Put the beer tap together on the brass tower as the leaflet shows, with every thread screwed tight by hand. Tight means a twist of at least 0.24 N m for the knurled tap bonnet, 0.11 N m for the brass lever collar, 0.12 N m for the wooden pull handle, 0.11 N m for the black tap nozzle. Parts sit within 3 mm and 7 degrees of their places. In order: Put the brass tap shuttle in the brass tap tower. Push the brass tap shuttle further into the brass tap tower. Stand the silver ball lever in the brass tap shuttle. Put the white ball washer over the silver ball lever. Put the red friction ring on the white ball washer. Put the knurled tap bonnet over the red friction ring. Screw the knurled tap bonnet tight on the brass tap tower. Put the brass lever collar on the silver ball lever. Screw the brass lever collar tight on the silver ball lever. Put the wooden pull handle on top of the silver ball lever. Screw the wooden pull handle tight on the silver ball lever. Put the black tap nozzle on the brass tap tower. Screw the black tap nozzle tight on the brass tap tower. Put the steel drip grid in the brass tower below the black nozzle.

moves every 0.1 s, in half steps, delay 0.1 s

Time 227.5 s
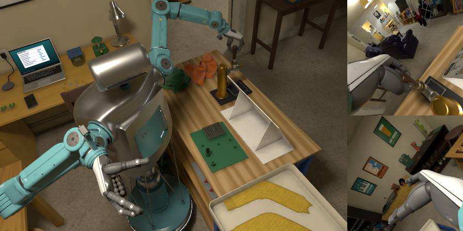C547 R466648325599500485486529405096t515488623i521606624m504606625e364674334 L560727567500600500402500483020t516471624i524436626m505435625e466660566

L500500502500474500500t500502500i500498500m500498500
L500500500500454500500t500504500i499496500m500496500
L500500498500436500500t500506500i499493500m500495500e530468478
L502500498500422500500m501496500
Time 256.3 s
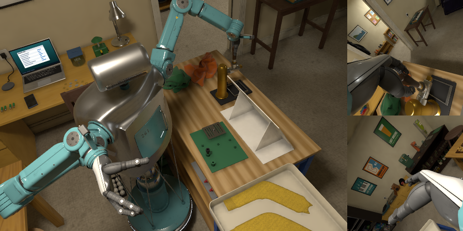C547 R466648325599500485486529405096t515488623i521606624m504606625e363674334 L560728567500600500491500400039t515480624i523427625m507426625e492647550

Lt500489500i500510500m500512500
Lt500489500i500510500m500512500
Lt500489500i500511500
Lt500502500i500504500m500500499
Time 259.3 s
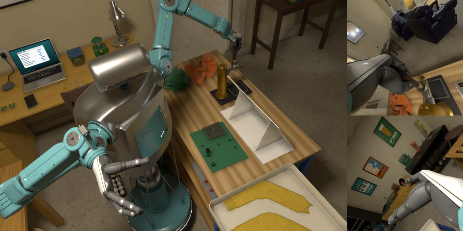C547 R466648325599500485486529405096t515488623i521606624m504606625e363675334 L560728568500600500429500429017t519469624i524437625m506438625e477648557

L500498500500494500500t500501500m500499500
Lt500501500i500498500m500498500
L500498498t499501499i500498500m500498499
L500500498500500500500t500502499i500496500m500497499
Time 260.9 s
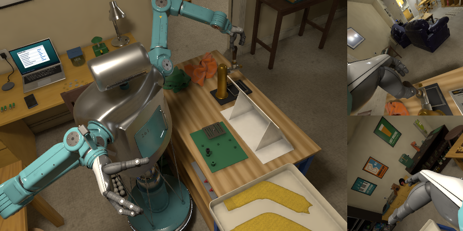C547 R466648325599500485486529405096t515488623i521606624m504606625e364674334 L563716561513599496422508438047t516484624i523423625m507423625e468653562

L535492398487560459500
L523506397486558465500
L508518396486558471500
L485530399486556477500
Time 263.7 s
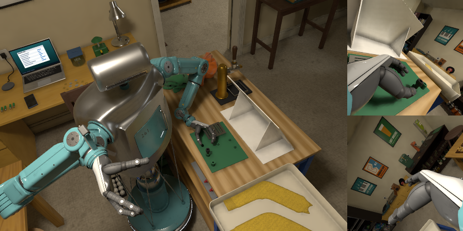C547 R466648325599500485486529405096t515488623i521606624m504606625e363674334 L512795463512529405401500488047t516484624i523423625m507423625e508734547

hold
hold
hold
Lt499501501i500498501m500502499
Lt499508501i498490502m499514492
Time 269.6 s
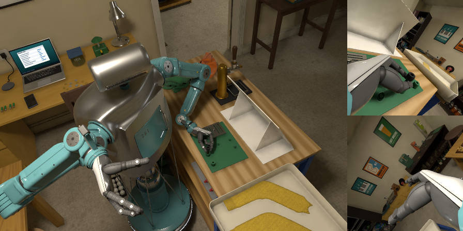C547 R466648325599500485486529405096t515488623i521606624m504606625e364674334 L513794451511530405401500488001t515466624i516443625m506456564e510738541

L500460500
L500478500
hold
hold
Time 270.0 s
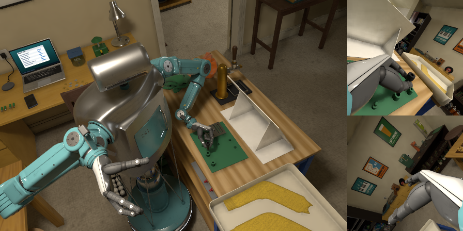C547 R466648325599500485486529405096t515488623i521606624m504606625e364674334 L513785451511530405401500488002t515466624i516443625m506455563e511734544

hold
B500500504
B500500516
B500499533
B499499548
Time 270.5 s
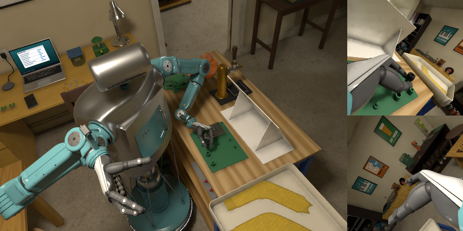C547 R469648325599500487488529405096t515488623i521606624m504606625e366675333 L513785453513530405401500486002t515466624i516443625m506455563e509734546

B499499558
B500499563
B500499563
B500500559
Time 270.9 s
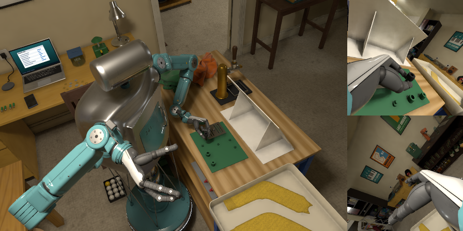C547 R489648335600500504504529404096t515488623i521606624m504606625e387674325 L511785468529530409405500470002t515466624i516443625m506455563e492734559

B500500549
B500500535
B499500519
hold
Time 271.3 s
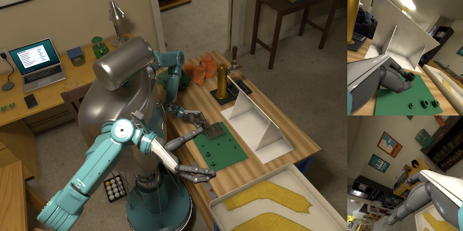C547 R507648347598500519518529406096t515488623i521606624m504606625e407674321 L508786482542530414410500455002t515466624i516443625m506455563e474734568

hold
hold
hold
hold
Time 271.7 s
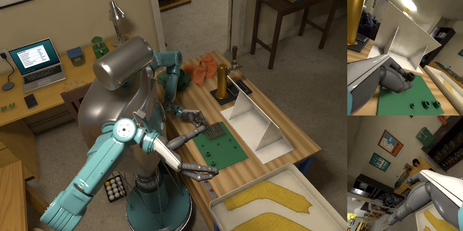C547 R507648347598500520519529406096t515488623i521606624m504606625e408674321 L507785482543530415411500455002t515466624i516443625m506455563e473734569

hold
L498494522
L499486548
L497478576
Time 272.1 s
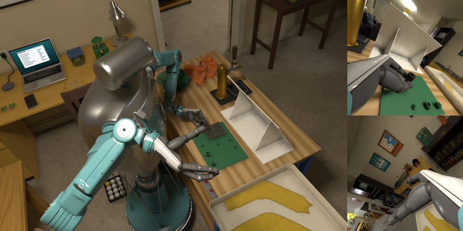C547 R508648347598500520519529406096t515488623i521606624m504606625e408674321 L507785485543530415411500455002t515466624i516443625m506455563e473733570

L495474596500498500500
L498474606
L502476606500498500500
L508482607
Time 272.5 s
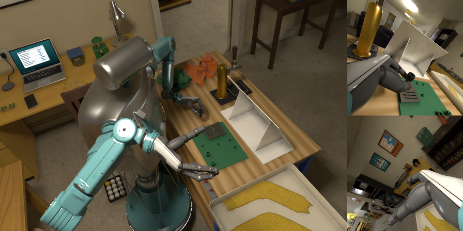C547 R507648347598500520520529406096t515488623i521606624m504606625e408675320 L507779506544530415411500454002t515466624i516443625m506455563e466717580

L510486609500498500500
L514488609500496500500
L518490610
L520492608502498498500
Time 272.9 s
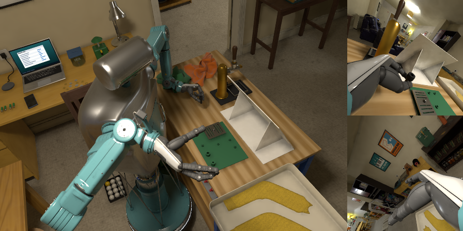C547 R507648347598500520520529406096t515488623i521606624m504606625e408675320 L509776529545530416412500452002t515466624i516443625m506455563e458702584

L520494608502496500500
L522494608
L524496608
L531496604502496500500
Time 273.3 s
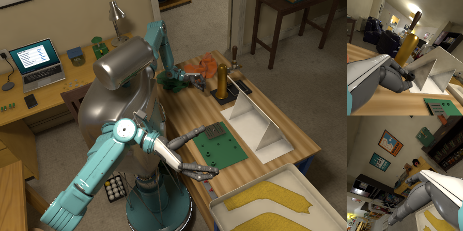C547 R507648347598500520520529406096t515488623i521606624m504606625e408675320 L514775552547531417413500451002t515466624i516443625m506455563e455695585

L539496601
L549496596
L562498589500496500500
L577500574
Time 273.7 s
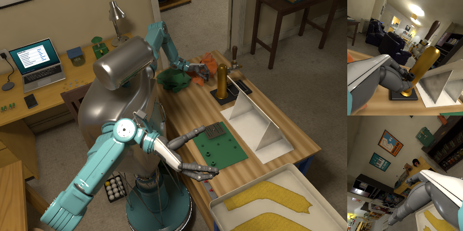C547 R507648347598500520520529406096t515488623i521606624m504606625e408675320 L523774573548532418413500450002t515466624i516443625m506455563e457697585

L590502559
L593502541
L588502528502496500500
L569502519
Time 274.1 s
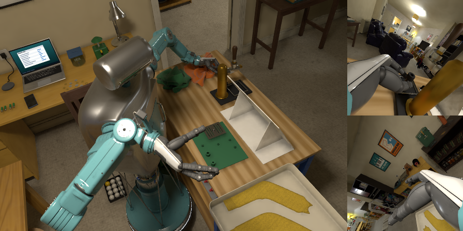C547 R507648347598500520520529406096t515488623i521606624m504606625e408675321 L541775585548532418414500449002t515466624i516443625m506455563e463706583

L545502511
L524500506
hold
hold
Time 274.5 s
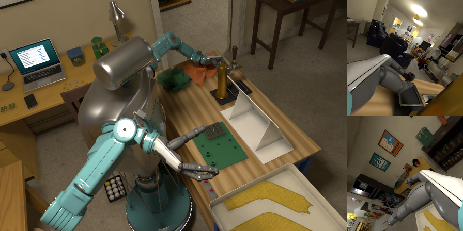C547 R507648347598500520519529406096t515488623i521606624m504606625e408674321 L549775587549532419415501448002t515466624i516443625m506455563e468712580

hold
hold
R500504500
R500508500e500508500 Le498500504
R502512500e500512500
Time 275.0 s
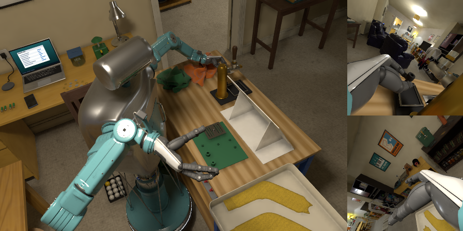C547 R507648347598500520520529406096t515488623i521606624m504606625e408675320 L549775587550532419415501448002t515466624i516443625m506455563e468712580

R502516500e500516500 L500498498e494498506
R500518500e502520500 Le494498506
R500522500e502526500 Le493500508
R500526500e504530498 Le493502508
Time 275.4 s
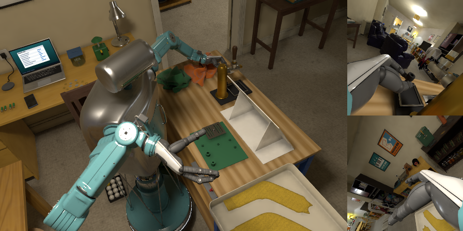C547 R508652347598500520520529406096t515488623i521606624m504606625e408678320 L549775587550532419415501448002t515466624i516443625m506455563e466712581

R502528498e506534498 Le491502507
R500532498e506538496 Le489502507
R500538500e508542497 L500498500e490506505
R500538500e510544497 Le490506505
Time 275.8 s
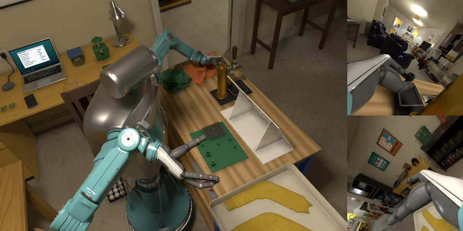C547 R508659347598500520519529406096t515488623i521606624m504606625e410685320 L549775587550532420415501448002t515466624i516443625m506455563e465712583

R502540500e512548495 Le490506503
R502542500e514550495 Le490506503
R500544500e516554495 Le492508501
R500544500e516556495 Le492508501
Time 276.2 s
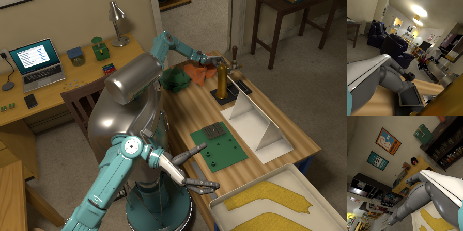C547 R508668347598500520519529406096t515488623i521606624m504606625e412696319 L549774587550533420415501448002t515466624i516443625m506455563e462713584

R500544500e519556493 Le492510499
R500542500e519552493 Le492510497
R500540500e518548495 Le494508498
R502536500e516544495 Le496508496
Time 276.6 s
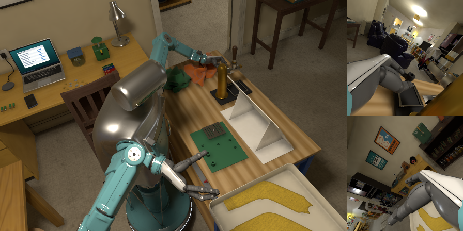C547 R508677347598500520519529406096t515488623i521606624m504606625e416708317 L549774587550532420415501448002t515466624i516443625m506455563e460715584

R502536500e516544497 Le496508496
R500538500e518548495 Le494510494
R500540500e520552495 Le496510494
R500540500500500502500e520550495 Le497510492
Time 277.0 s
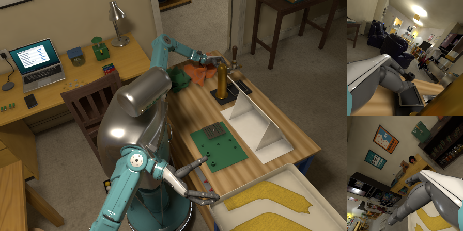C547 R508685347598500520519529406096t515488623i521606624m504606625e420718316 L549774587550533420415501448002t515465624i516443625m506455563e459717583

R500540500e518550495 Le499512490
R500542500e518552495 Le499512488
R500540500e516550497 L498500500e499512488
R500536500e512546497 Le501512486
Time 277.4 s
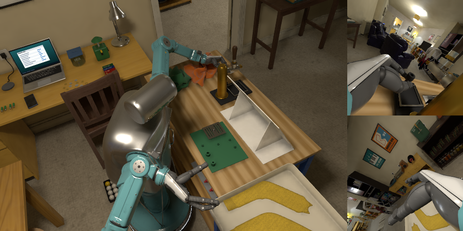C547 R508694347598501520519529406096t515488623i521606624m504606625e424729315 L549774587550533420415501448002t515465624i516443625m506455563e459719581

R498532500e512542497 L500500500e503512486
R500532500e514540497 Le503510488
R500528500e514536497 Le503508490
R500526500e512532497 Lt503486496e503508492
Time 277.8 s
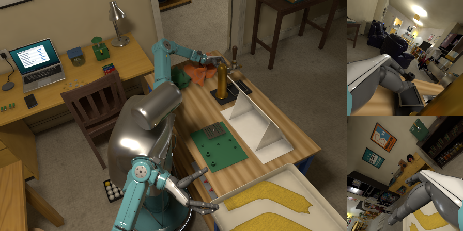C547 R508701347598501520519529406096t515488623i521606624m504606625e427738315 L549774587550533420415501448002t515465624i516443625m506455563e459721578

R498522500e512528497 L500502500e505508492
R500518500500500498500e510524497 Le504508494
R500514500e508518499
R498510500e506514498
